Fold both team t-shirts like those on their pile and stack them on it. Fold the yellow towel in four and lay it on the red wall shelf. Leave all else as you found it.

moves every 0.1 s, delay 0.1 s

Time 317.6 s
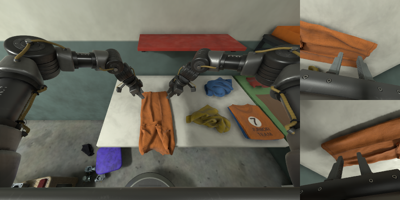C548 R528625374461591514484508402036e599543325 L488625374540591515482492598037e413539329 E500549

R498509540497510506500 L503512539497490494500e518518505
R497512540497510506500 L503514540497490494496e523520505
R497513539497511506500 L503514538497490493500e524520503
R498514531497509505500 L502513530498491494500e519521503
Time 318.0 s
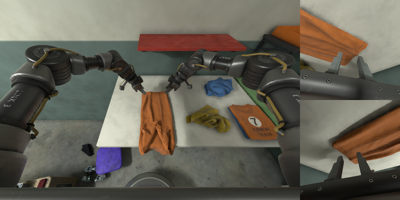C548 R527628389455588516470501405036e592549328 L489629388545588516468499595040e420546331 E500549

R499511522498507504500 L502509521499493496507
R500506511 L502504511499496498500
L501501504500498499500
hold
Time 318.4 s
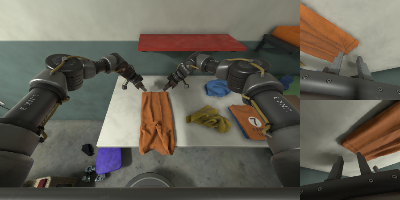C548 R526633398452586517461496408036e583555330 L489633397548586518459503591036e426553331 E500549

hold
R499500500
hold
hold
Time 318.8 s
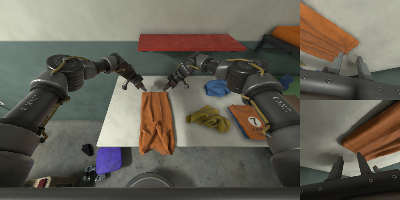C548 R527633399452586518460496408036e583555330 L490633398549585519458504591036e426553332 E500549

hold
R501511501 L498509500
R501523502 L497520500
R501531502 L497529500
R502528503500500501493 L498527501500500500493
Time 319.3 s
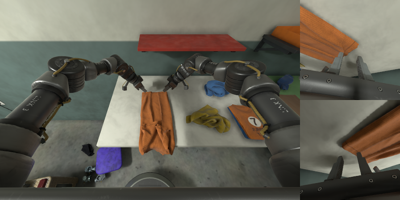C548 R527637400452586518460496408036e582558330 L489636398549585519458504591036e427556332 E500549

R502517500 L499517500
R501507498500501500489 L500507498500500500486
R500503496 L501501497
R500503496500500499493 L502501497500500500492
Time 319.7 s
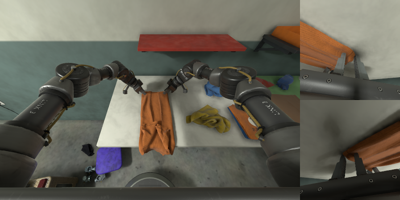C548 R527644400451585517460496408021e580563330 L489643398549585519458504591022e428561332 E500549

R499503495 L503501496
R500503495500500500494 L502500496500500500495
R499502495 L502500496
R500502496500500500495 L502500497500500501495
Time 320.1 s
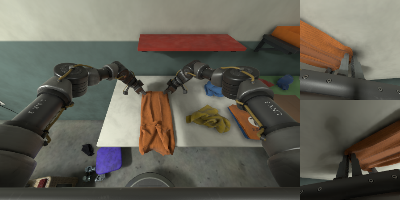C548 R527644398451585518460496408008e582562330 L490643396549585519459504591009e427560331 E500549

R499502496 L503501496
R500501497 L503501496
hold
R500501499 L501500500
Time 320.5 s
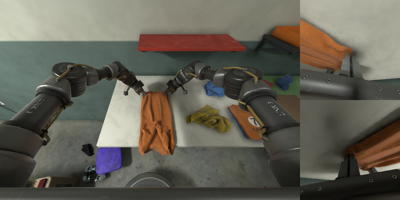C548 R526643397451585518460497408003e584562329 L490643395548585519459503591004e426560331 E500549

R500498502502500499500 L499497503502500500500
R500494505505500499500 L499494507506500500500
R500491512509500499500 L499492513510500500500
R500491517512500499500 L499491519512500501500
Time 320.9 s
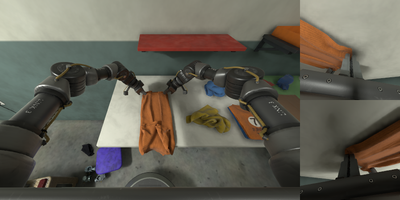C548 R526643397451585520460499408003e585562329 L490642396548585521459500591004e425559331 E500549

R499493520513499498500 L499493522512501502500
R499496520512499498500 L499495523512501503500
R499497518509499498500 L499498518509501502500
R500498514506500499500 L499498514506500501500
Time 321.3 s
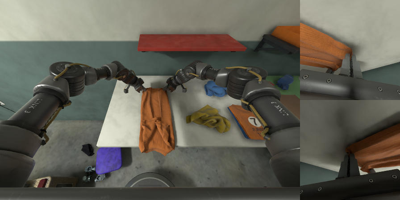C548 R526640404453582533462514409003e586562329 L490640403547582534460486591004e425559331 E500549

L499499507503500501500
hold
R500500500501500500500
hold
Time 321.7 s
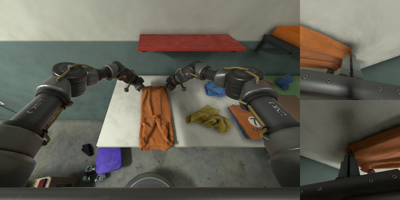C548 R526640408454581537462520410003e585562329 L490639407546580538460480590004e426560331 E500549

hold
hold
R500492499502499498500e504491500 L500492500503501501500e497490501
R501484498505498497500e510485500 L501483498505502503500
R501473495508497496500 L501472494508503504500
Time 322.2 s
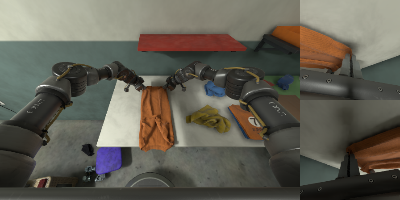C548 R526640408454580537462520410003e585562329 L490639407546580538460480590004e426559331 E500549

R501467490509496495500 L502466488509504505500
R500463488510495495500 L501464486510504505500
R499464486509495495500 L502465484509505506500
R499467484507496494500 L501468483507505506500
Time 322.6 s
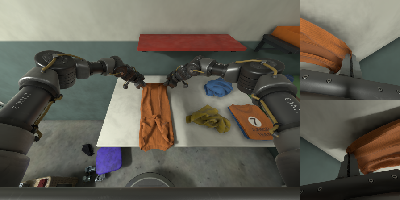C548 R526627405457578545469534411003e593553327 L490627404542578546467466588004e419548331 E500549

R499469482504496494500e511472495 L501469481504504506500
R500470479503496494500e509470495 L500471478502504506500
R499470476502496494500e509472494 L500472476502503507500
R499472475502497494500e507473494 L499474474502503507500
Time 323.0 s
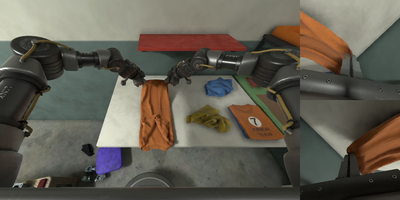C548 R526615398460578548476542413003e599543325 L491615396539578549475458587004e415537329 E500549

R499474474502496494500e504475495 L500475473502504506500
R499477472501496493500e504476494 L500477472501505506500
R499479469499495493500e503477494 L501478471500505507500
R499481467498495493500 L501481469498505507500
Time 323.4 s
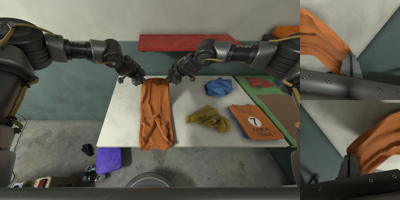C548 R526605388465580549484546413003e601533323 L490605386535580550483454587004e413527327 E500549

R500482466496495493500 L501483467496505507500e505472492
R499484464496495493500 L500485465495505507500
R498486464495495494500 L500487464495505507500
R499491470496495495500 L500491469496504505500
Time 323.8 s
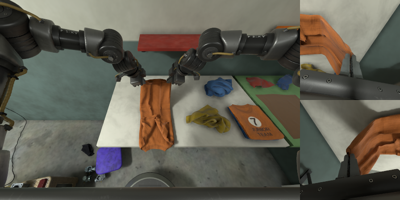C548 R526598377469584545493545411003e602524320 L490599375531583545491455589004e415517324 E500549

R500496479497497496500 L500495478497503504500
R500500489498498497500 L501498489
hold
hold
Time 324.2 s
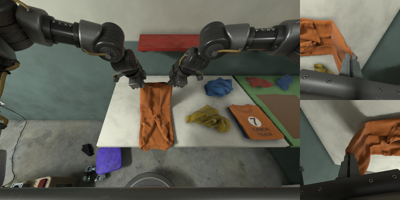C548 R525595366472588539500541409003e601520319 L491595364527587540499459591004e416512322 E500549

hold
hold
hold
B497500500
B488500500
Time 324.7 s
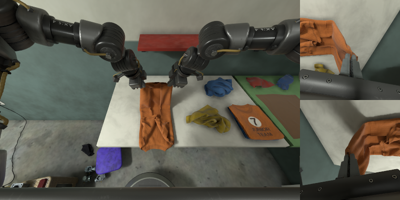C548 R525595366472588539501541409003e601520319 L491595364527588540499459591004e416512322 E500549

B472500501
B457500501
B447500502
B444500502
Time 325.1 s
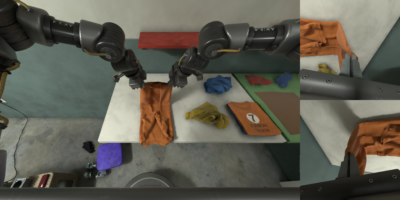C548 R525596365472588538501540408003e601520316 L491597363527588539499460592004e416512319 E500549

B445500502
B453500501
B468500501
B484500501
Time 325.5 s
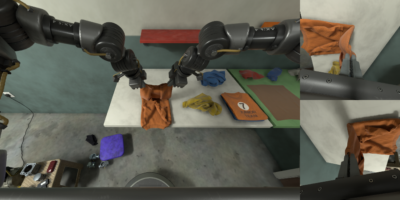C547 R525595366472588539501541409003e601520319 L491595365527587540499458591004e416512322 E500549

hold
hold
hold
L500499499
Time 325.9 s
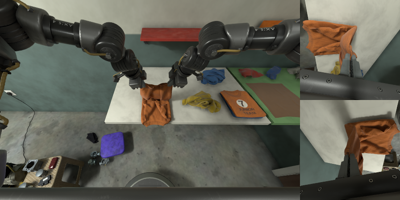C548 R525595366472588539501541409003e601520319 L491595364527588540499459591004e416512322 E500549

hold
hold
hold
hold
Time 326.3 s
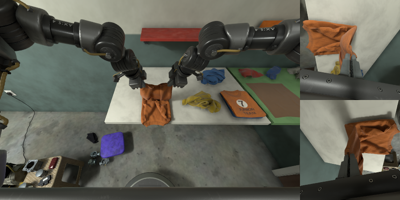C548 R525595366472588539501541409003e601520320 L491595364528587540499459591004e416512323 E500549

hold
hold
R500504494500500499500 L500503495500500501500
R501509489 L500509490500501502500
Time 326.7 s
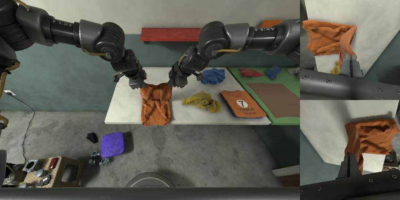C548 R525595366472588539501541409003e601520319 L491595364527588540499459591004e416512322 E500549

R502516483500499498500 L501515484500501503500
R503518480500499497500 L502519480500502503500
R503521477500499496500 L502522478500502503500
R502522478500499496500 L501523478499502504500
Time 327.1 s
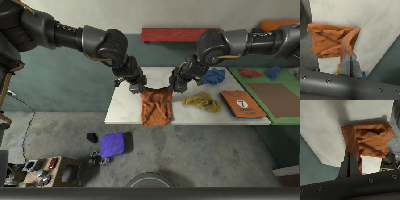C548 R526600360474589539503541409003e601522320 L491600359525588539501459591004e418513323 E500549

R501524479500499496500 L500524479499502504500
R501525481500499497500 L501525480499502504500
R502527482500498497500 L501527481500502504500e515510506
R502528482500498497500 L501528482500502503500e517512506
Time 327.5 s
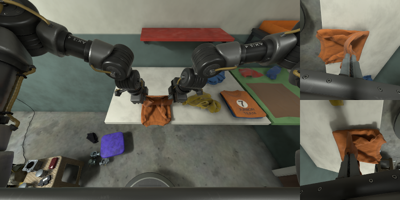C548 R527609352478590539506541409003e599525322 L491610351522590538506460591004e423517326 E500549

R501528483500498496500 L500529485500503503500
R500529483500497496500e486515508 L499530487500503503500
R499528485500497496500e488514507 L498530488500503504500
R499528487500497497500 L499530487501503504500
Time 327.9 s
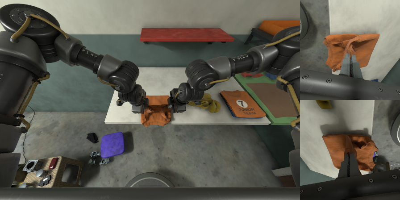C548 R527621345481591538510540409003e595532325 L491621345519591538511460591004e428523328 E500549

R499528488500497497500 L500530487501503504500
R500528489500497496500 L501529489501503503500
R499524491 L501523492500502503500
R499518494501499498515 L500517494500501502515
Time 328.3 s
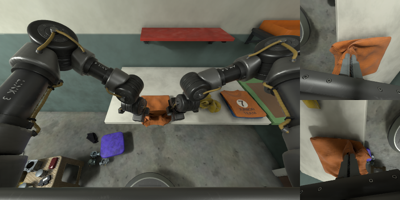C548 R527631341484591537516540410003e590539328 L491632340516591538516460590004e433532330 E500549

R500511495501499499505 L500509495500501501504
R501506494500499499509 L500504495500501501512
R501502493 L500501493
R500501492500500500515 L500500491500499500520
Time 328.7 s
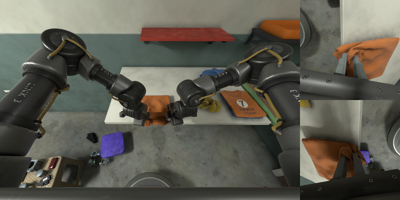C548 R527637338485591538518540410016e588543329 L491637338515592537518460590011e436535331 E500549

R500496489501502500500 L500496488501498499500
R500490487502504500517 L500490486502496499524e517487497
R500482487503506501500 L500483486503494500500
R501478490503508501525 L501478490503492500525
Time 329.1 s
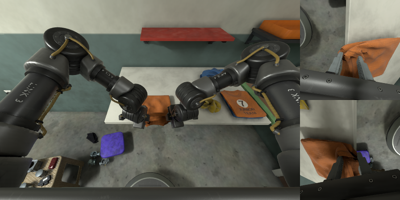C548 R527636335486591538517541410037e585541329 L491636334515591538517460590038e440534330 E500549

R500478499504509501500e479472500 L502479499503491499500
R499482509504509502519 L502482508504491498519
R498488514503507502500 L500488514504493498500
R498492514502505501500 L500492514503495499500
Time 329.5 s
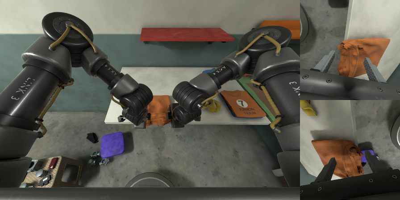C548 R527627334489589545505546411080e578532330 L492628333511589544505455589080e446526328 E500549

R499496509502503500500 L501496509
L501498503
hold
hold
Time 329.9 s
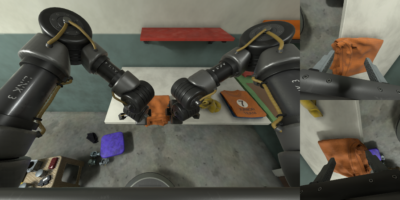C548 R526625337490587548500548412080e577530329 L492626336510588547501453588080e446524327 E500549

hold
R501500501 L500500501
R500500503 L500500502 B498500500
R500500505 L500500505 B495500500
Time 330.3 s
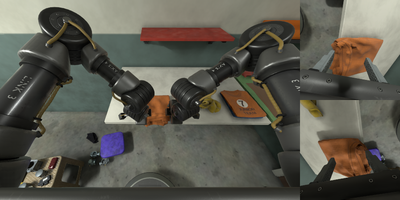C548 R526625337490587548500548412080e577531329 L492626336510588547501452588080e446524328 E500549

R500500506 L500500507 B493500500
R500499508 L500499508 B491500500
R500499511 L500500511 B489500500
R500500514 L499500513 B487500500
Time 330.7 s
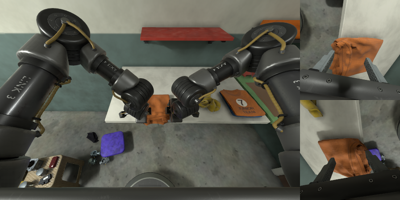C548 R526625340490587548500548412080e579531329 L492626339510588547501453588080e445525328 E500549

R500500514 L499500515 B485500500
R500500516 L500499516 B484500500
R500499516 L500499516 B484500499
R500499517 L500499517e493500501 B484500499
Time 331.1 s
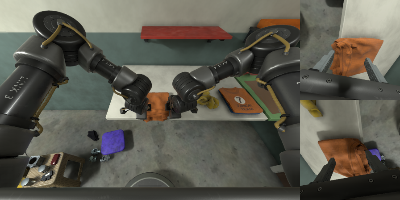C548 R526625345490587548500548412080e582533329 L492626344510588547501453588080e441526329 E500549

R500500517 L501500517e494500501 B483500500
R500500517 L500500516e494501501 B484500500
R500500515 L499500515e494503501 B485500500
R500499514 L499500514e494503501 B486500500
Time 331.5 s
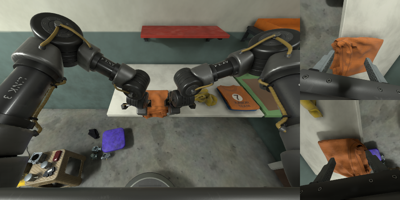C548 R526626352490587548500548412080e585534328 L492626351510588547501453588080e439527329 E500549

R500500513 L500500514e497501500 B487500500
R500500511 L500500511 B489500500
R500500509 L500499509 B491500500
R500500507 L500500507 B494500500
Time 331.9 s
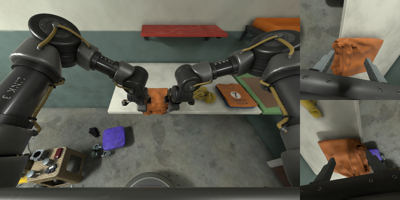C548 R527626357490587548500548412080e587535328 L492626356510588547501453588080e437527329 E500549

R500500504 B496500499
R499500502
R500500501 L500500501
hold
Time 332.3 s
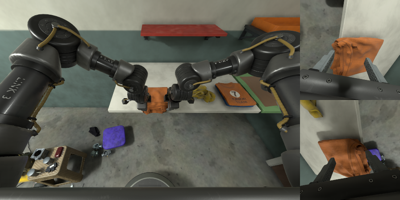C548 R527626359490587548500548412080e587535328 L492626358510588547501453588080e437527329 E500549

hold
hold
R500505499500499501503 L499505500500500499503
R501512499500499502508 L499511501500501498508
R502519500500498503500 L498519501500501496500
